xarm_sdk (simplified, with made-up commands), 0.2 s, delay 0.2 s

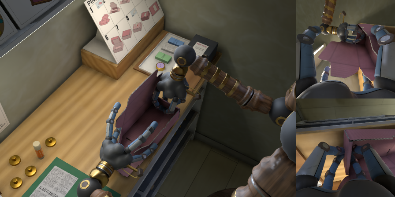R 565 -105 826, 12 17 -98, 72 67 20, 8, tips 0 -15 170, 14 4 170, 4 13 171, -12 -6 171. L 573 107 924, 1 -100 9, -70 -7 -71, 195, tips 0 108 178, 106 0 179, 0 -108 179, -110 -1 178. Base. Camera 171 737 1983, 32 -56 -77, -85 -53 4
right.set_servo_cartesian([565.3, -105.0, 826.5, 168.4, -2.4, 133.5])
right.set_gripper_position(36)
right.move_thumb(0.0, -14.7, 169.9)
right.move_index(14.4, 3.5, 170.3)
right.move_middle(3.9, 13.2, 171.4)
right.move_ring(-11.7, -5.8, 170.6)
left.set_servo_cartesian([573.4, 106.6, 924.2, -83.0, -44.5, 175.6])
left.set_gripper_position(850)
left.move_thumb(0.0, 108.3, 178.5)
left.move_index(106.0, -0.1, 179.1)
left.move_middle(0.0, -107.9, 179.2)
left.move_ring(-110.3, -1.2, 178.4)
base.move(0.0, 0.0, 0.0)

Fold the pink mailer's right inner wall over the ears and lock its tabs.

right.set_servo_cartesian([565.9, -104.1, 808.2, 168.6, -2.8, 133.5])
right.set_gripper_position(0)
right.move_thumb(0.0, -8.9, 167.4)
right.move_index(0.1, 0.3, 161.7)
right.move_middle(0.2, -4.5, 160.4)
right.move_ring(4.2, 0.0, 159.9)
left.set_servo_cartesian([574.1, 106.6, 923.9, -82.9, -44.7, 175.5])
left.move_thumb(0.0, 107.0, 178.9)
left.move_index(105.1, -0.1, 179.2)
left.move_middle(0.0, -107.3, 179.9)
left.move_ring(-108.1, 0.7, 179.6)
base.move(0.0, -0.1, 0.0)
